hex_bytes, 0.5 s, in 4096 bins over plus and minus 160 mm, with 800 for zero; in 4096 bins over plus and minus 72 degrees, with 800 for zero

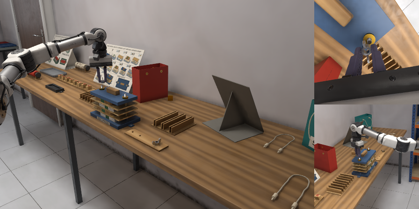R -283 366 1283, 1 100 0, -97 1 -23, 19. Base. Camera 550, 0 37 93, 100 1 0

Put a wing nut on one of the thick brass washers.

85085B819800800800FFF800800800
